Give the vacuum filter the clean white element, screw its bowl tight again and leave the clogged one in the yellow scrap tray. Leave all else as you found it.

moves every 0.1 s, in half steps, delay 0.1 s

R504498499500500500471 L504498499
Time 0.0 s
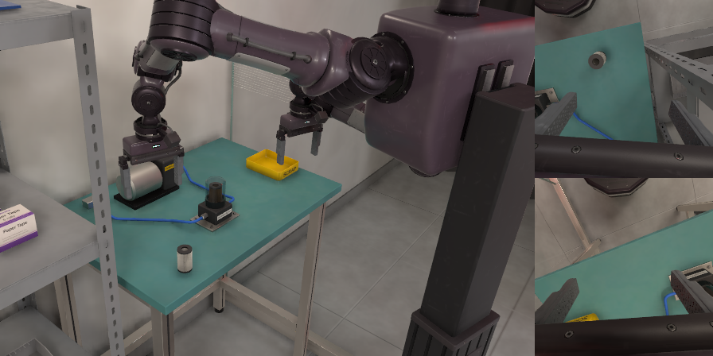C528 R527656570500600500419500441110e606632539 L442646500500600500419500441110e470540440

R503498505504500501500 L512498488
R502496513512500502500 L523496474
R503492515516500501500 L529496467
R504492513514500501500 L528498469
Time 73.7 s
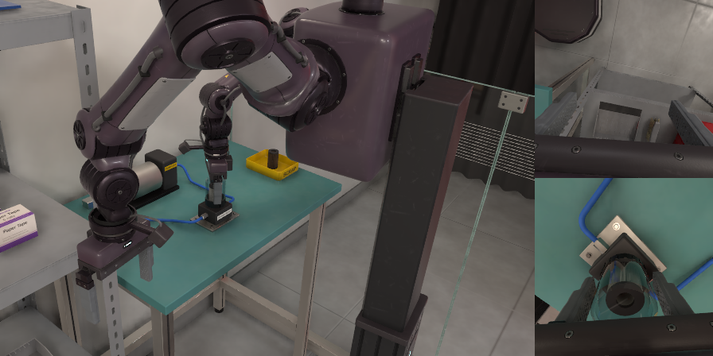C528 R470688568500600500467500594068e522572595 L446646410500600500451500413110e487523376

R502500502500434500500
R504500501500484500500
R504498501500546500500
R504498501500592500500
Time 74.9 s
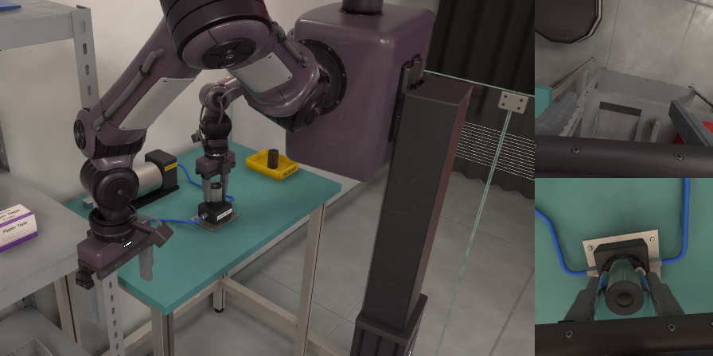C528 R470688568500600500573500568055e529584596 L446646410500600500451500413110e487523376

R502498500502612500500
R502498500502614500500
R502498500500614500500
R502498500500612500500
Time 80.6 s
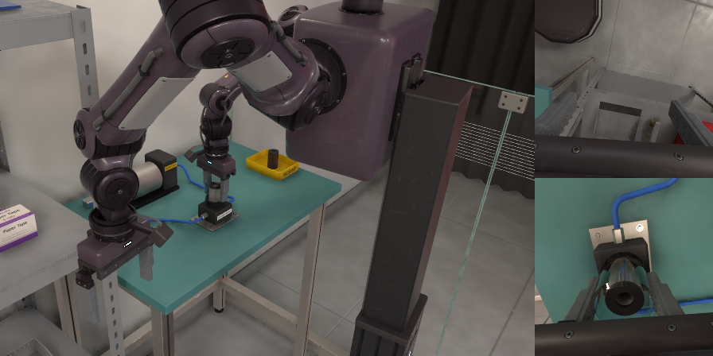C528 R471688568500600500425500566055e522571594 L446646410500600500451500413110e487523376

R502498500500598502500
R502498500500600502500
R502498500500600500500
R502498500500600500500
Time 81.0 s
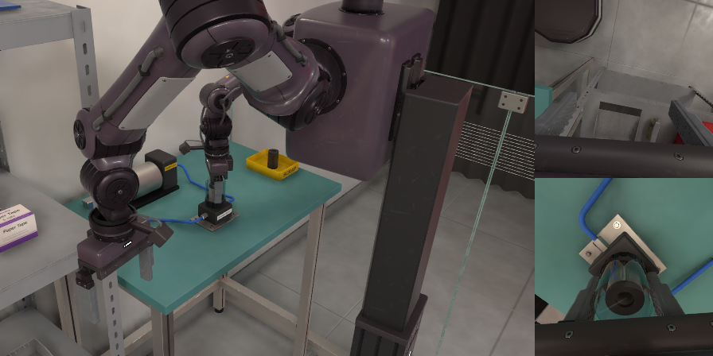C528 R471688568500600500485500599055e525577596 L446646410500600500451500413110e487523376

R502498500502598500500
R502498502502598500500
R502498502500598500500
R502498502502600500500e507518497
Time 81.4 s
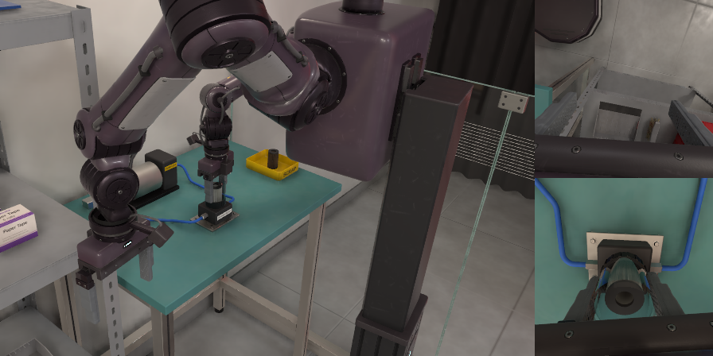C528 R471689568500600500558500582055e529583596 L446646410500600500451500413110e487523376

R504498503502600500500
R504498503500600500500
R504498503500598500500
R504498503500598500500
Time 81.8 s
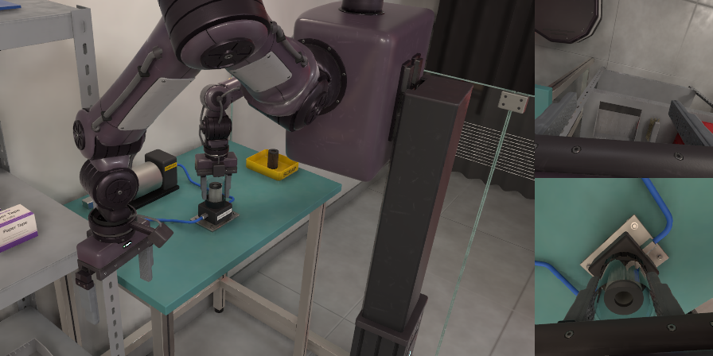C528 R470689567500600500598500518055e532588596 L446646410500600500451500413110e487523376

R506498503500598500500
R506498503500598498500e503514494
R506498503500588498500
R506498503500576498500
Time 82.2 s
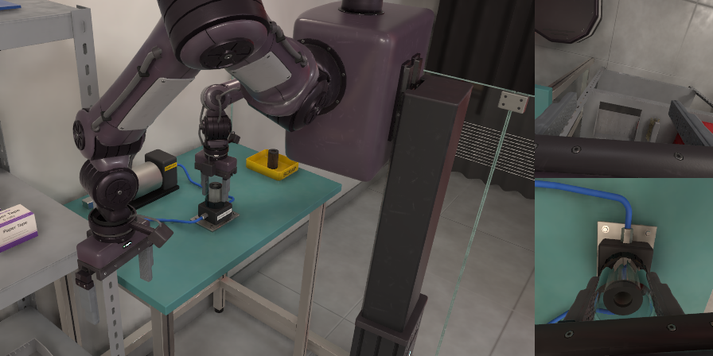C528 R470689568500600500584500446055e534592595 L446646410500600500451500413110e487523376

R506498503500560498500
R507498503500548498500
R507498503500546500500
R508498502500546498500
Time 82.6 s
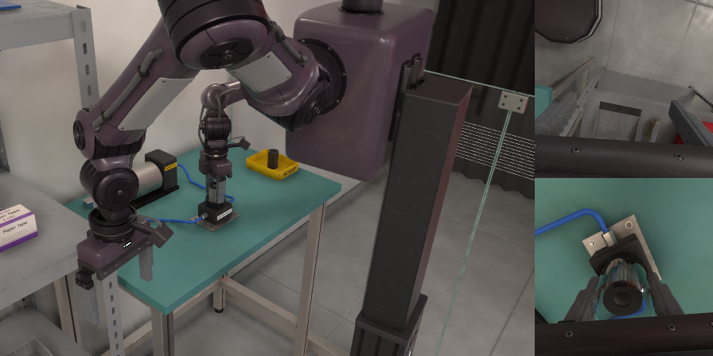C528 R470689568500600500549500413055e535595594 L446646410500600500451500413110e487523376

R508498502500546498500
R508498502500546500500
R508498502500546500500
R506498501500548500500
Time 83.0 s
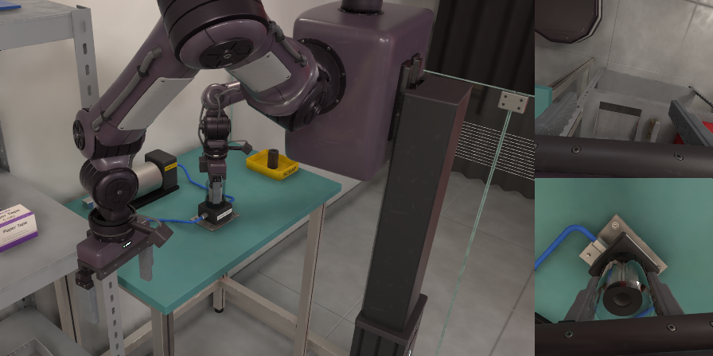C528 R470689568500600500517500402055e536597593 L446646410500600500451500413110e487523376

R504498501500496500500
R502498500500476500490
R502498500500490500490
hold
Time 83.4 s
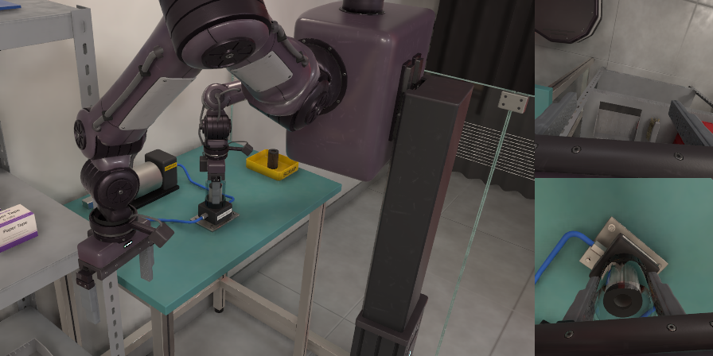C528 R470689568500600500512500401057e536598593 L446645410500600500451500413110e487523376

hold
R502498500500510500500
R502498500500520500500
R502498500500526500500
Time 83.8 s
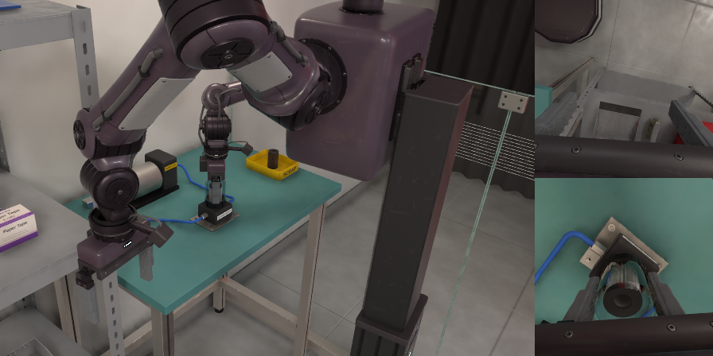C528 R470689568500600500509500400056e536598593 L446646410500600500451500413110e487523376

R502498500500524500524
R502498500500516500500
hold
hold
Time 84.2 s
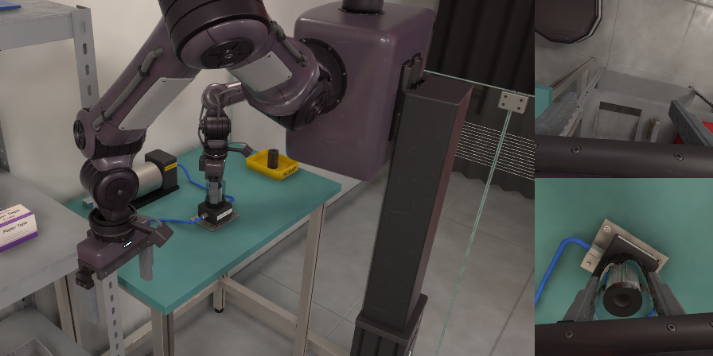C528 R470689568500600500498500400057e536598593 L446646410500600500451500413110e487523376

R504496501500508500500
R504480501e495484507
R502460500e491466515
R502438500e488448522
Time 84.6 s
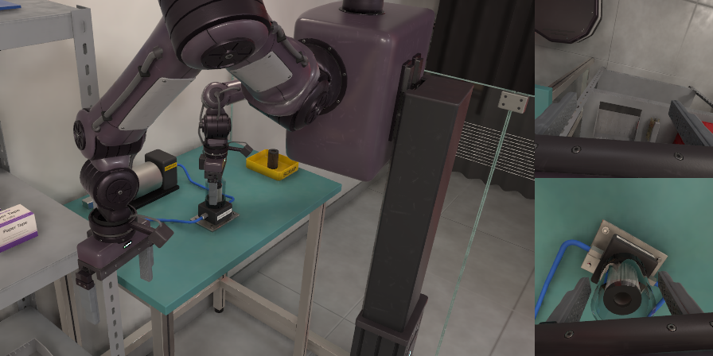C528 R470687568500600500494500400080e536597594 L446646410500600500451500413110e487523376

R504422499e487432526
R506418499500500500500e490430522
R511424494e491434517
R530446481e501444516
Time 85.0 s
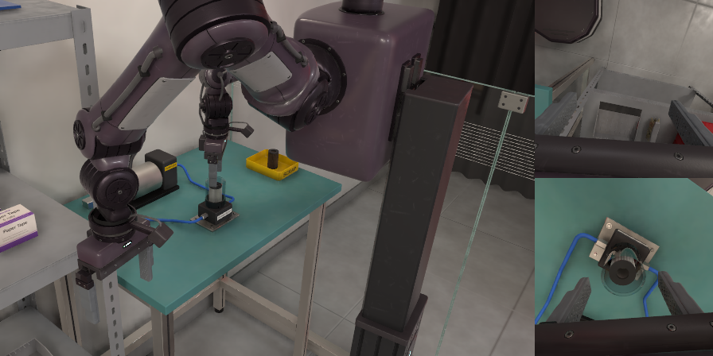C528 R470671568500600500494500400080e534583599 L446646410500600500451500413110e487523376

R547464466e506454513
R561478457e510458512
R568486452e506456509
R557492460e499462504
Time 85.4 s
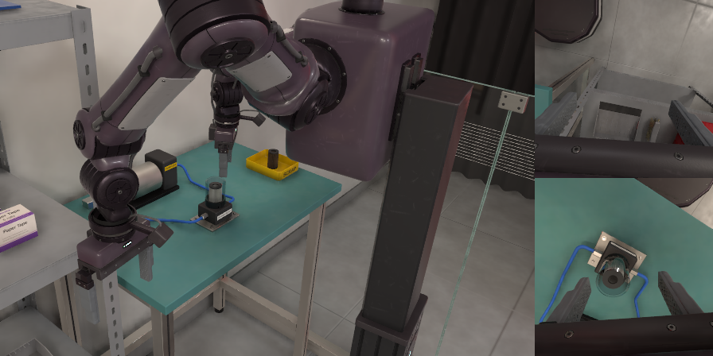C528 R479662561500600500494500400080e536572602 L446645410500600500451500413110e487523376

R538494473e498474502
R521498486e496486499
hold
hold
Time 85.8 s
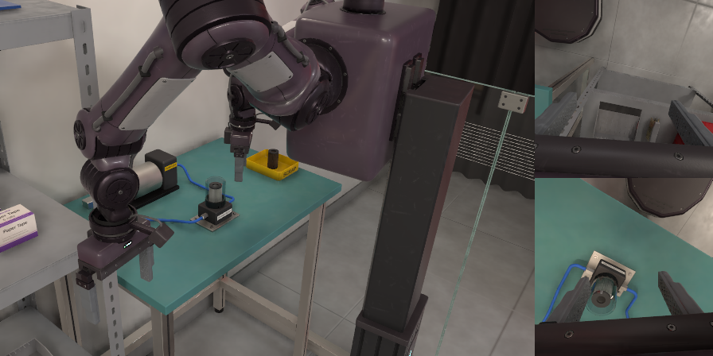C528 R488661554500600500494500400080e536566603 L446646410500600500451500413110e487523376

hold
hold
hold
hold
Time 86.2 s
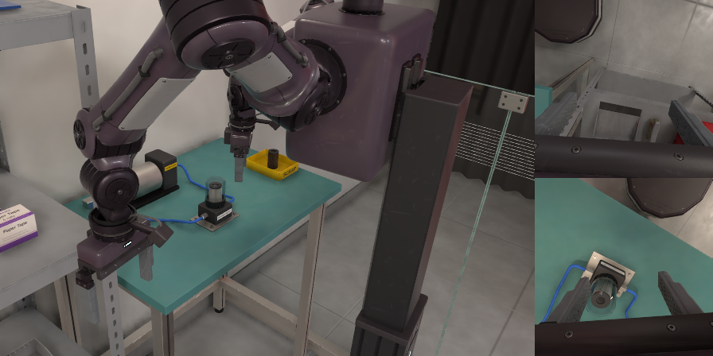C528 R488661554500600500494500400080e536566603 L446646410500600500451500413110e487523376

hold
hold
hold
hold
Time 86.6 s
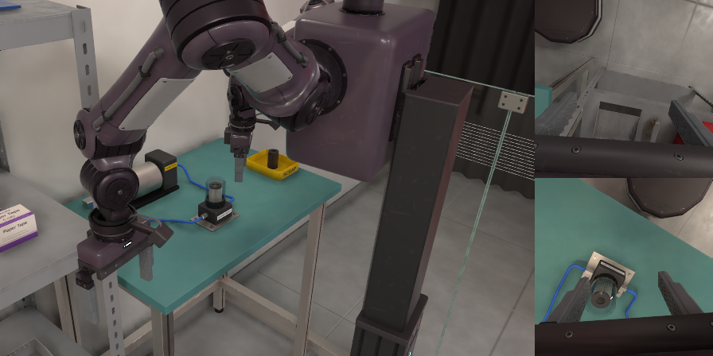C528 R488661554500600500494500400080e536566603 L446646410500600500451500413110e487523376

hold
hold
hold
hold
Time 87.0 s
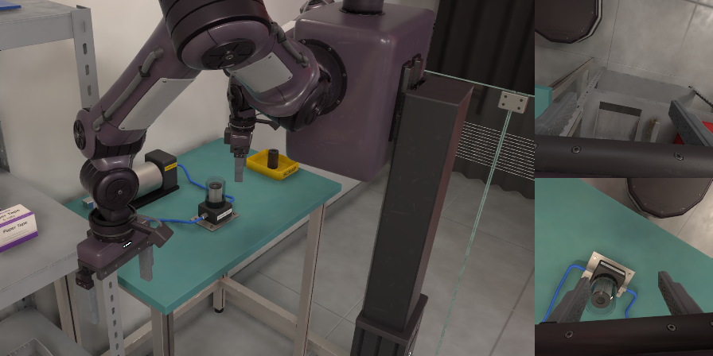C528 R488661554500600500494500400080e536566603 L446646410500600500451500413110e487523376

done
